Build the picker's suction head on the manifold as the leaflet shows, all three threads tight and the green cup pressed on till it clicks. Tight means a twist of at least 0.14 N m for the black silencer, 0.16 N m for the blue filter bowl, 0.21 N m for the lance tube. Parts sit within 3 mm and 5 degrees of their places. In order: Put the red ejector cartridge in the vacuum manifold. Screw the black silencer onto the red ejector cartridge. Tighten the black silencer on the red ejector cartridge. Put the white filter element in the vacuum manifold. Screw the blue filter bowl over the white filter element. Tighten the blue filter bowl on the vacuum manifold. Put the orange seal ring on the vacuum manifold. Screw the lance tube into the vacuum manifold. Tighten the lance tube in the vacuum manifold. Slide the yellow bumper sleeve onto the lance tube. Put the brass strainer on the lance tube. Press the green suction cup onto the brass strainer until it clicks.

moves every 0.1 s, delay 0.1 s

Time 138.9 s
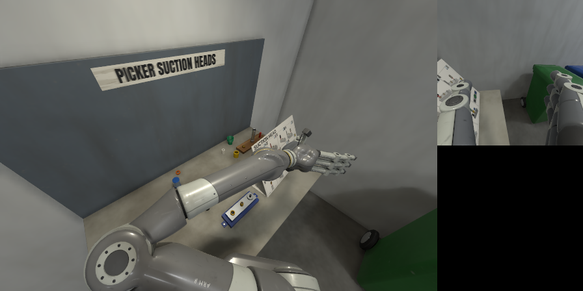C541 R599595355589519541543491410152t500408676i530590678m500590678r470590678e456586271 E509541

hold
R500498500
R500492500e500493500
R500485500e500484500
R501479500e500479500
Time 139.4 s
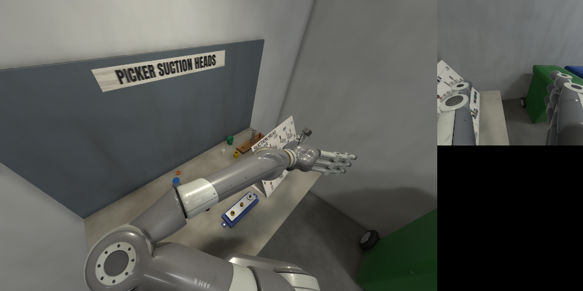C541 R599594355589519541543491410152t500408676i530590678m500590678r470590678e456587271 E509541

R501475500e501478500
R500477500e500480500
R500478500e500480500
R500481500e500481500
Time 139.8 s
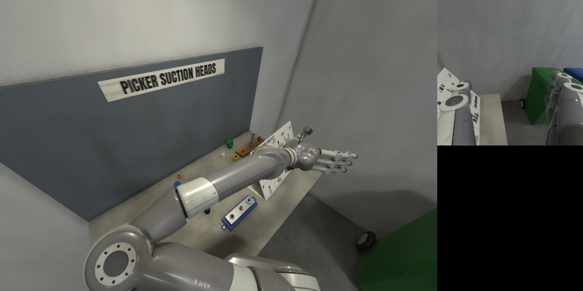C541 R599593355589519541543491410152t500408676i530590678m500590678r470590678e456586271 E509541

R500482500e500481500
R500481500e500481500
R500481500e500481500
R500481500e500481500
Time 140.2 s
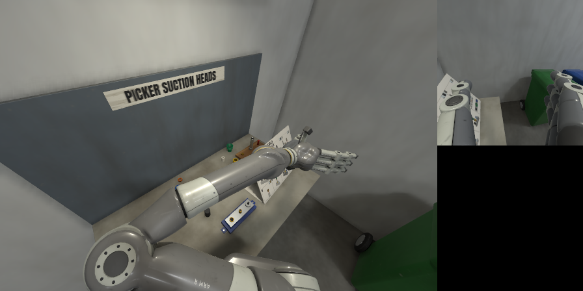C541 R599593355589519541543491410152t500408676i530590678m500590678r470590678e456586271 E509541

R500481500e500481500
R500483500e500481500
R501488499e499483501
Re499491501
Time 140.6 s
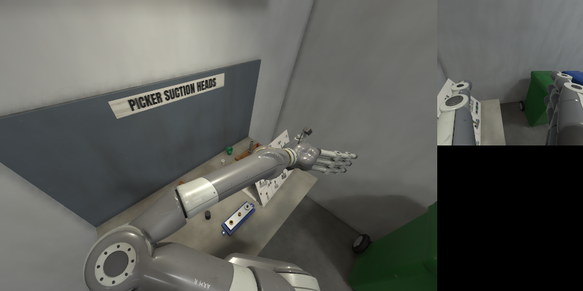C541 R599594355589519541543491410152t500408676i530590678m500590678r470590678e456586271 E509541

R500499500
hold
hold
hold
E501500
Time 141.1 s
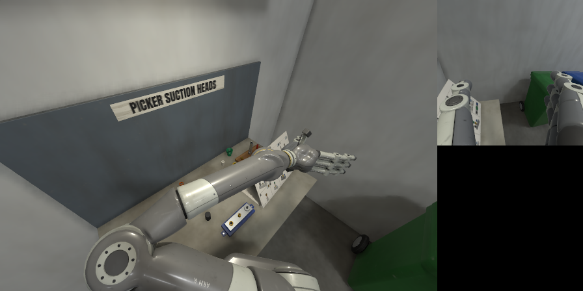C541 R599595355589519541543491410152t500408676i530590678m500590678r470590678e456586271 E509541

E511502
E529504
E554508
E580511
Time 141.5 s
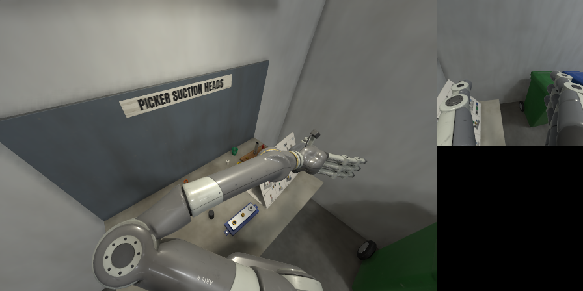C542 R608595348592519535537491408152t500408676i530590678m500590678r470590678e459586274 E513542

E604515
E626518
E645520
E659522
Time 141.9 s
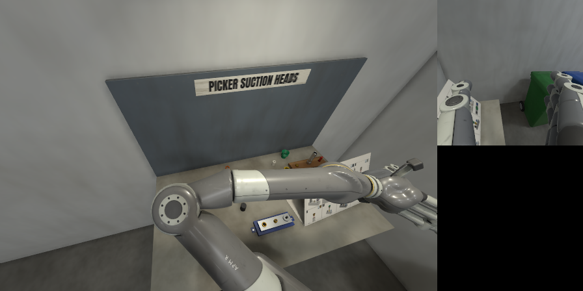C545 R649594289598519490492491401152t500408676i530590678m500590678r470590678e483584289 E540546

E669524
E674525
E674525
E669524
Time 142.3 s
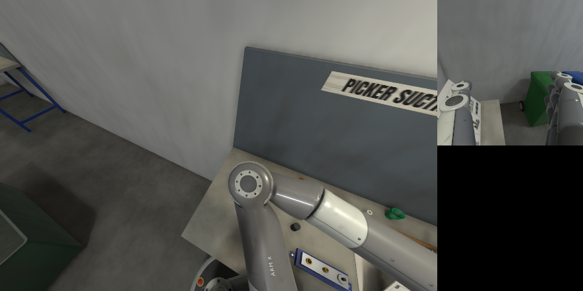C551 R648592175565519426427491433152t500408676i530590678m500590678r470590678e527583289 E582552

E659522
E645520
E627518
E605515
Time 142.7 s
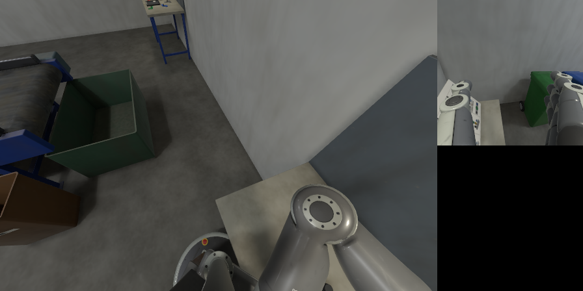C557 R577590097503519402401491495152t500408676i530590678m500590678r470590678e556581261 E622557

E580511
E553507
hold
hold
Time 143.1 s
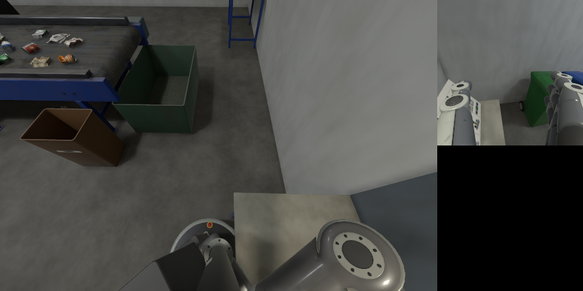C559 R529589080471519406404491527152t500408676i530590678m500590678r470590678e562580243 E641560

hold
hold
hold
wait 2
B497500500
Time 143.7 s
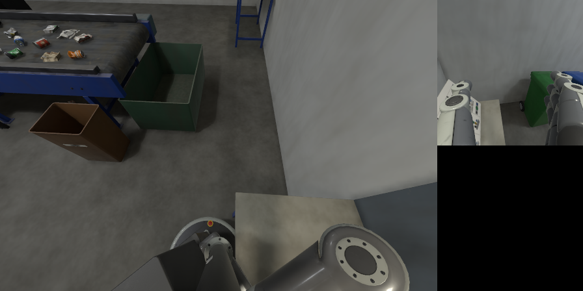C560 R523589079468519407405491531152t500408676i530590678m500590678r470590678e562580241 E643560

B487500500
B472500500
B459500500
B449500500
